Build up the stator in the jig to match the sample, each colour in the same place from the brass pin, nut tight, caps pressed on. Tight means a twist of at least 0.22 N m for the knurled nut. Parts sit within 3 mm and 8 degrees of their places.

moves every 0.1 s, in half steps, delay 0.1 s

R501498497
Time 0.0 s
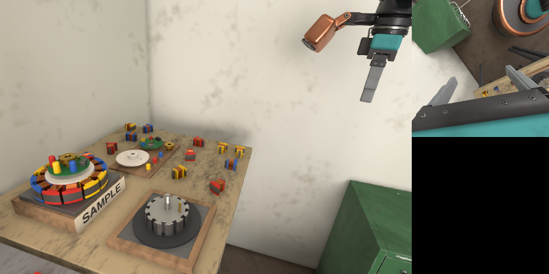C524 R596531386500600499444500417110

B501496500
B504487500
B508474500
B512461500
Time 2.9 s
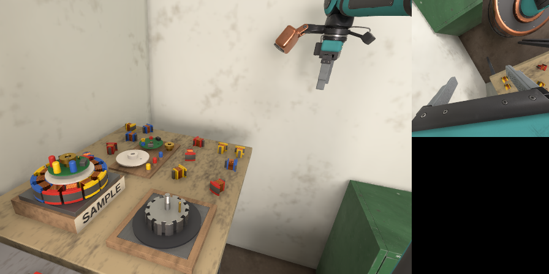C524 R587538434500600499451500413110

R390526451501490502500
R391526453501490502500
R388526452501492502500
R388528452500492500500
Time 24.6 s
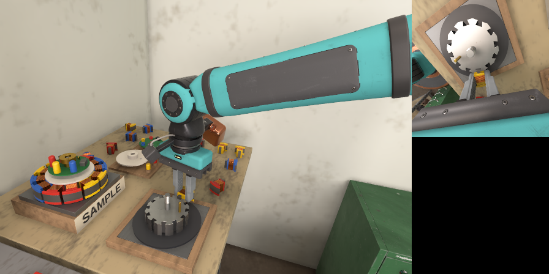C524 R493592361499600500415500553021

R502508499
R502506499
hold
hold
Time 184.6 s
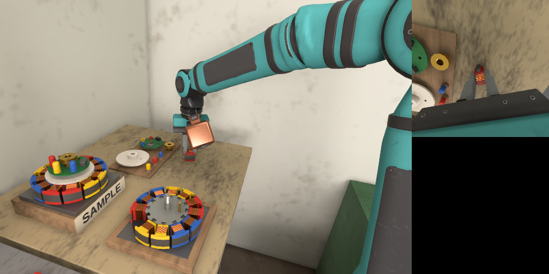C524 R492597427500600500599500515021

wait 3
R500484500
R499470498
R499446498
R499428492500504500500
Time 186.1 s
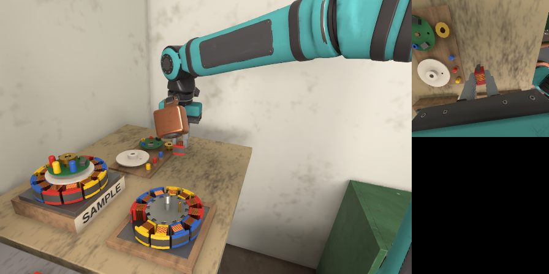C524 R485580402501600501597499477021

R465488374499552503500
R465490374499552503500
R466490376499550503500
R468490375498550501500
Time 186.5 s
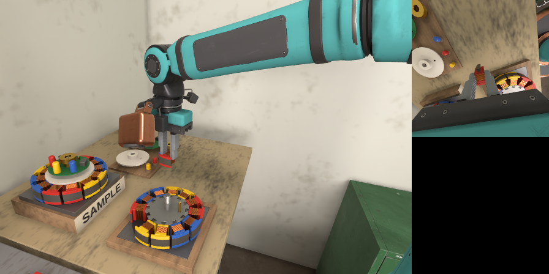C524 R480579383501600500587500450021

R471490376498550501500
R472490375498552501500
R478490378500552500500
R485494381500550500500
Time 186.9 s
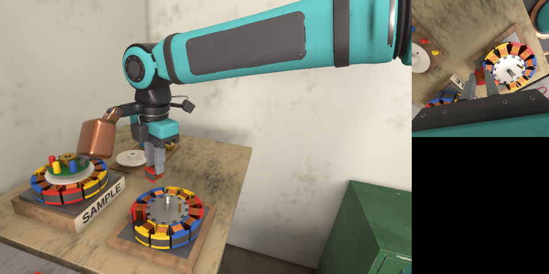C524 R475577364501600500570499428021

R494496391498546501500
R499498404499540503500
R500506423499532503500
R499514442498524501500
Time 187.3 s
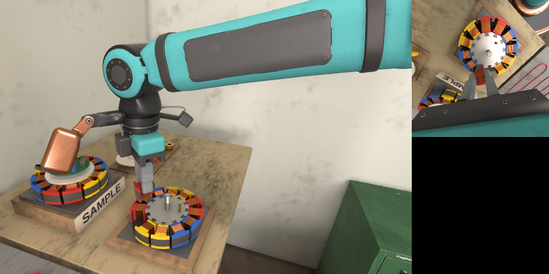C524 R474577348501600500552500414021

R499520464
R497522482
R498518490
R500514496
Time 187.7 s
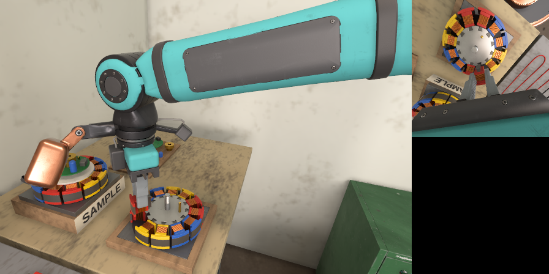C524 R473581344501600499546499411021

R501508497
hold
hold
hold
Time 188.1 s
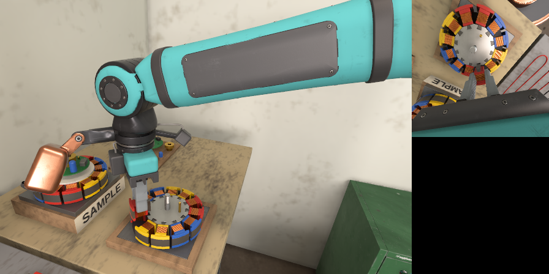C524 R473582343501600499546499411021

hold
hold
hold
hold
R503498501
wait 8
R501498497
R501500497
R499502498
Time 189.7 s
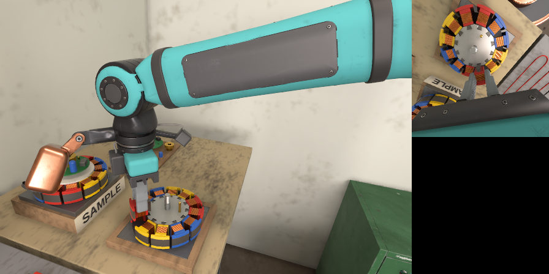C524 R473583343501600499546499411021

R499504498
R499504498
R499504498
R502504499
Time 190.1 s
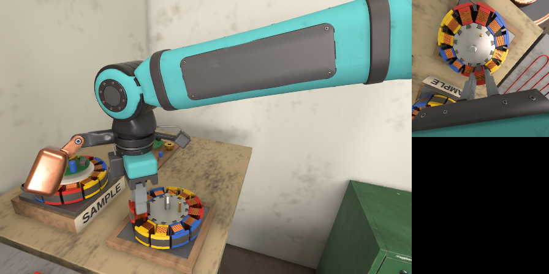C524 R473584343501600499546499411021

R502504499
R502506499
R502506499
R502506499
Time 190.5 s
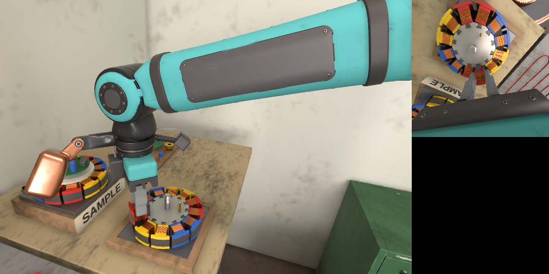C524 R473585343501600499546499411021

R502504499
hold
hold
hold
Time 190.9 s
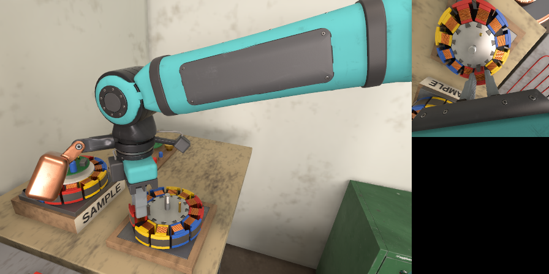C524 R473586343501600499546499411021

R502500499
R502504499
R502508499
R502512499
R502512499
R501512497
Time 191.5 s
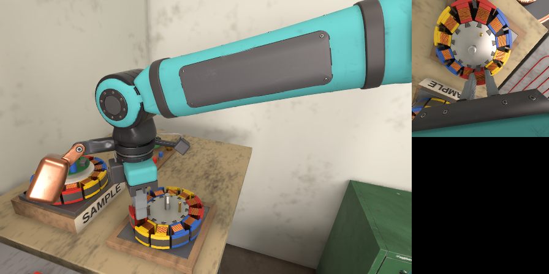C524 R473587343501600499546499411021

R501508497
R501506497
hold
hold
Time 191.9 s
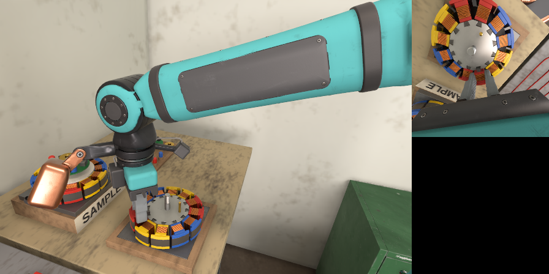C524 R473589343501600500547499411021

hold
hold
R502498499500500500514
R502498499500500500510
hold
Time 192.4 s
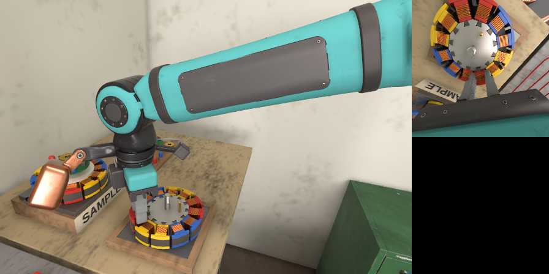C524 R473589343501600500547499412031

hold
hold
hold
R502486499
R500472500
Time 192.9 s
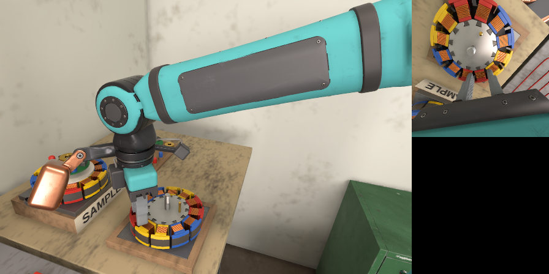C524 R473589343501600500547499411031

R500450504500502500500
R498438516500506500504
R493444548500520500500
R485460583500532500508
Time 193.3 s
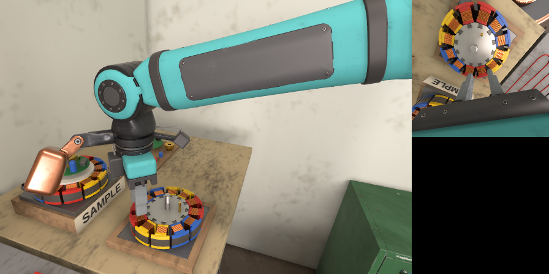C524 R472581345501600500544499410035

R482480612500542500500
R479490627500546500504
R479496631502548499500
R477500632502548499503
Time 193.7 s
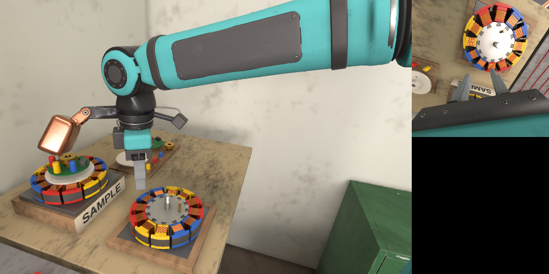C524 R469579366501600499518499402047

R470502630503546501500
R463508629503544501504
R453512626503540501500
R448514624502536499503
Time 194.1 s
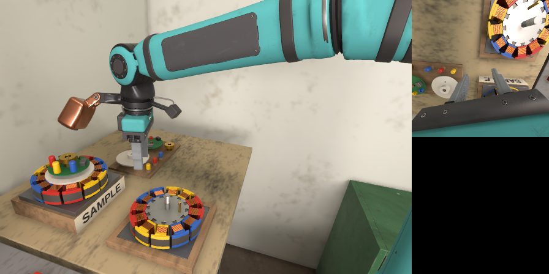C524 R463580386500600499495499400054

R444516621502534499500
R443518617502532499500
R447518607503530501500
R453518594503526501500
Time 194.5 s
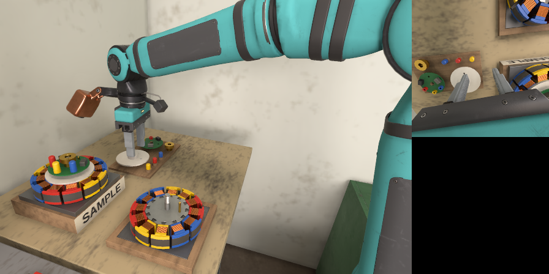C524 R454583404500600499477499403054

R464522572503518501500
R476528553500512500505
R485530534
R493526520
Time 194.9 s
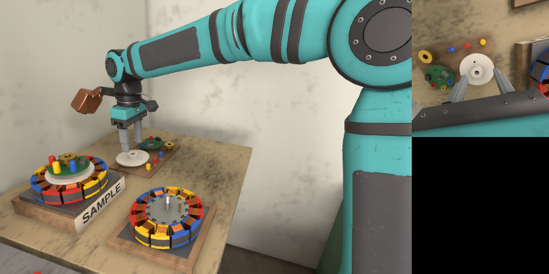C524 R450587412500600499471499404059

R497518510503500501497
R500510504
R501504502
R501502502500500500500
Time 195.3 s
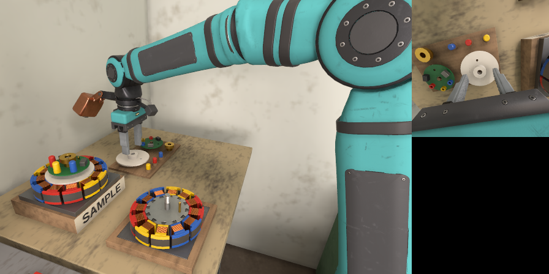C524 R450589413500600500471500404056

hold
hold
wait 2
R502502499
R502510499
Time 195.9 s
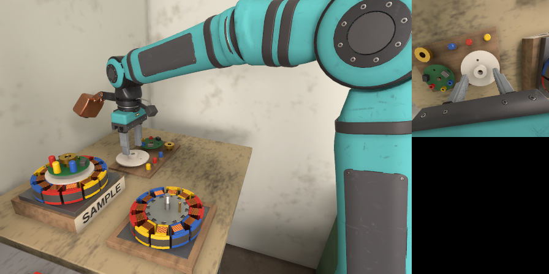C524 R449590413500600499471499404056

R502520499
R502528499
R502528499
R500524500
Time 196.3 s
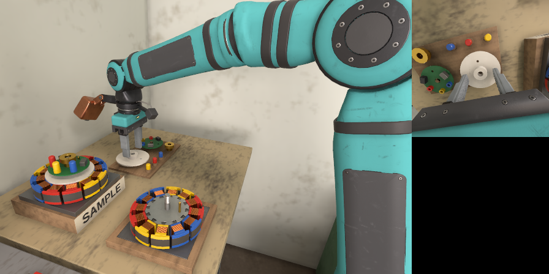C524 R450594414500600499471499404056

R500516500
R500512500
hold
hold
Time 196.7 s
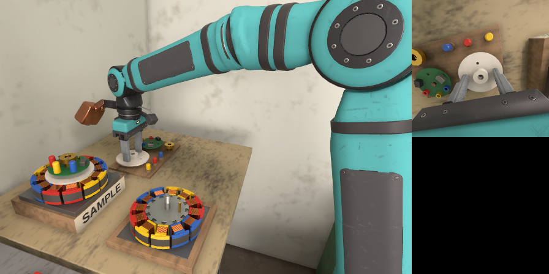C524 R449596414500600499471499404056

hold
R502498499500500500460
R502498499500500500460
R501498497500500500460
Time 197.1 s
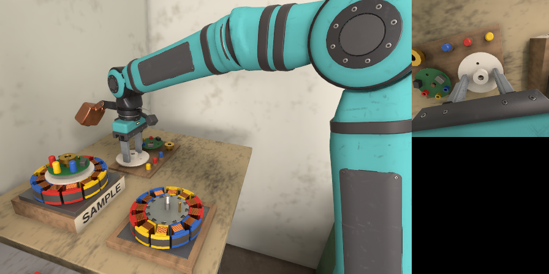C524 R449596414500600499471499404039

R501498497500500500469
hold
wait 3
R502488499
R502474499
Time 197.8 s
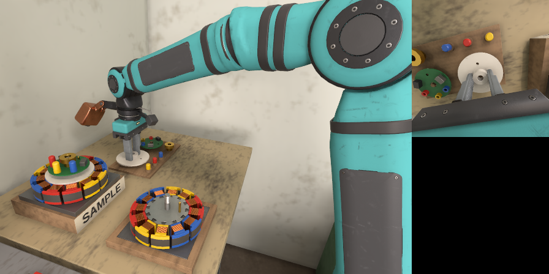C524 R450596414500600499471499404031

R502450499
R503428497
R508406488
R516398474
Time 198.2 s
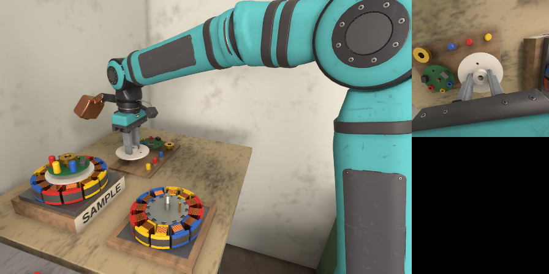C524 R450587413500600499471499404031

R533412446
R548438421
R560462401
R565478393
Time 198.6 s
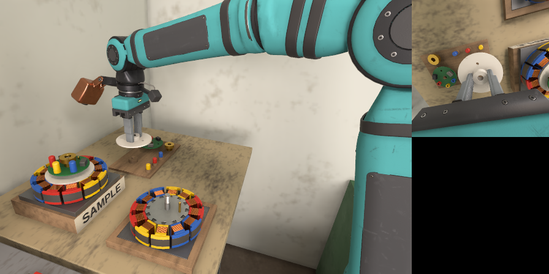C524 R456576404500600500471500404031

R568488389
R569492387
R569492387
R567492387
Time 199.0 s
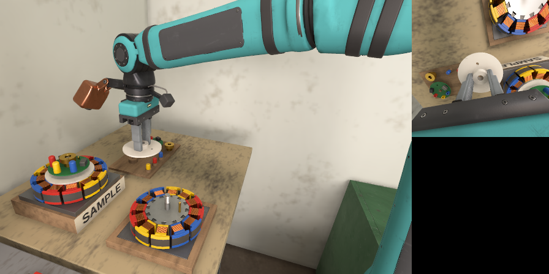C524 R467575384500600500471500404031

R567494387500498500500
R567494387
R567494386
R566492388
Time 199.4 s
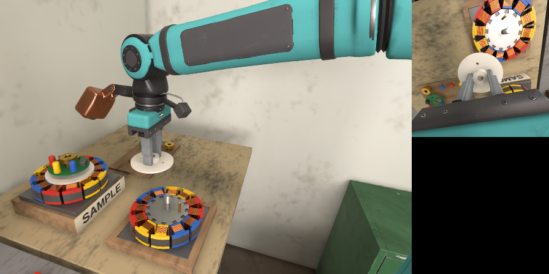C524 R476574369500600500472500404031

R562494396
R555494410
R543502429
R530510450
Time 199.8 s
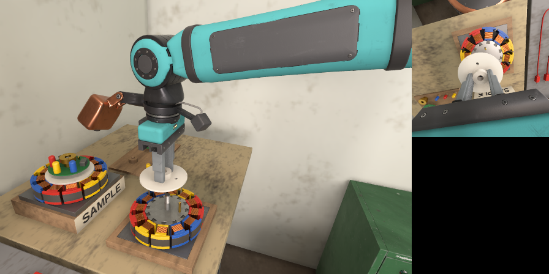C524 R485573354500600500472500404031

R515518468
R506520483
R502516493
R500510496
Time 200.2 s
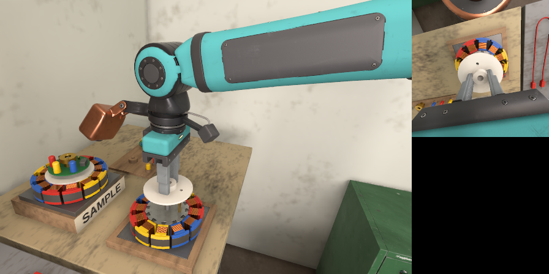C524 R487577350500600500472500404031

R501506497
hold
hold
hold
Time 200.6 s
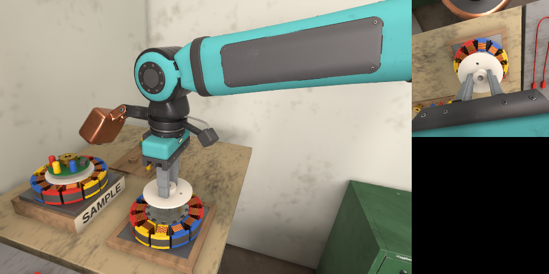C524 R487578350500600500472500404031

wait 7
R499500498
hold
R499502498
R499504498
R501506497
R502508499
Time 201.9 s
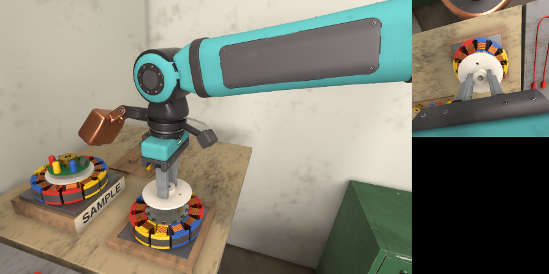C524 R486578350500600500472500404031

R502510499
R502510499
R502510499
hold
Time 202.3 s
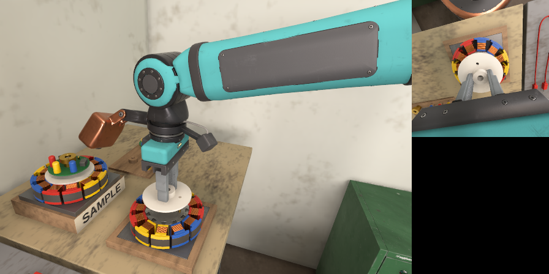C524 R486580350500600500472500404031

R502504499
R502502499
hold
hold
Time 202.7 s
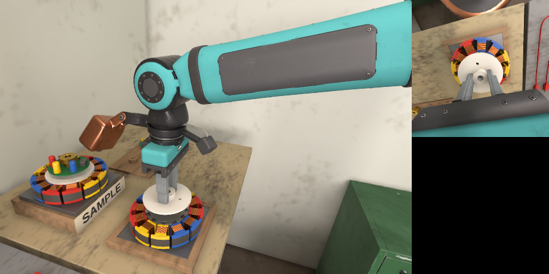C524 R486581350500600500472500404031

hold
R502502499
R502504499
R502508499
R502508499
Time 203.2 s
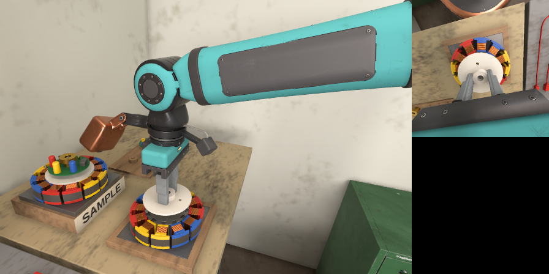C524 R486582350500600500472500404031

R502510499
R500512500
R500514500
R500516500
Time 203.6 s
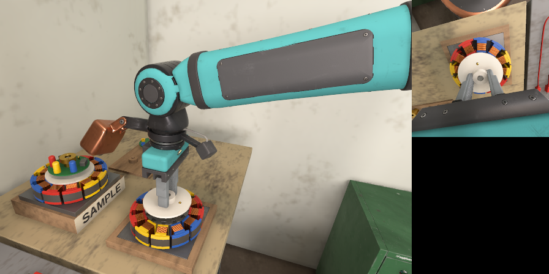C524 R486584350500600500472500404031

R502516499
R502516499
R502514499
R502512499
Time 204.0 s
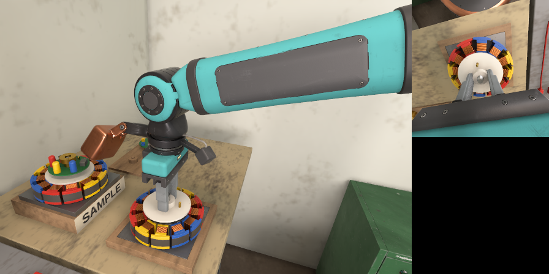C524 R486587350500600500472500404031

R502510499
R502506499
R502504499
R502504499
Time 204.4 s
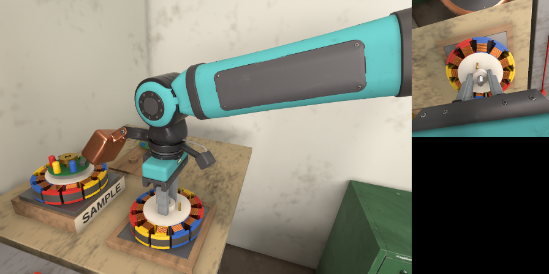C524 R486588350500600500472500404031

hold
hold
R502504499500500500515
R502504499500500500511
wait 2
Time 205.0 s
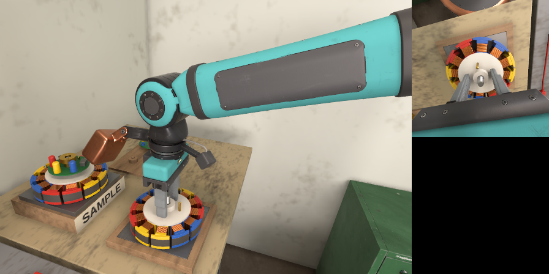C524 R486588350500600500472500404042

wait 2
R502492499
R502478499500500500505
R502454499
R501434504500500500508
R495426526
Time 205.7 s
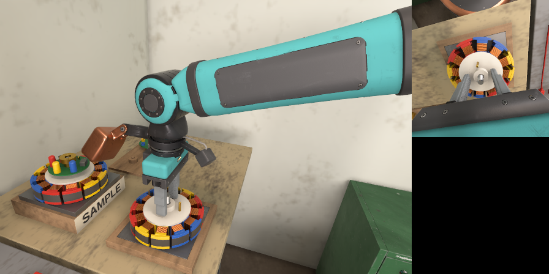C524 R486583350500600499472499404054

R484430553500500500506
R475454583
R468478605500500500505
R466498616
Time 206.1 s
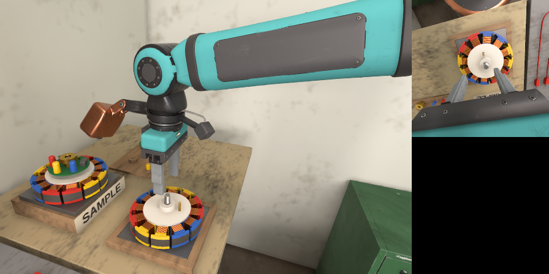C524 R483575360500600499472499404065

R466504621500500500506
R465508623
R465508623502500499506
R463510624
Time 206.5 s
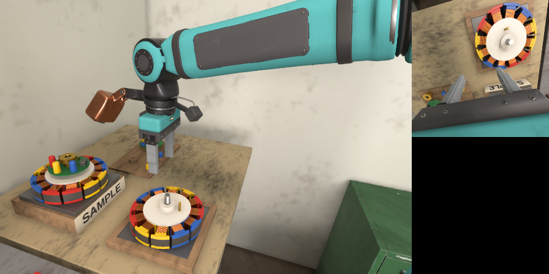C524 R478576377500600498472499404077

R463510624502500499505
R465510623
R465510623502500499506
R465510623
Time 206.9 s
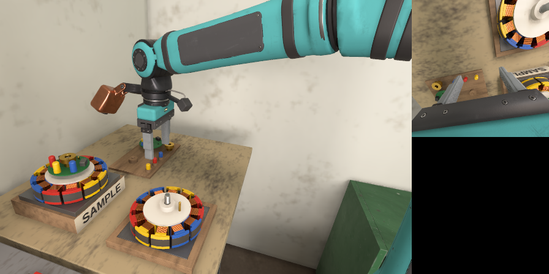C524 R472578396500600499472499404088

R462510622503502501506
R462510622
R462510622501500502505
R462512622
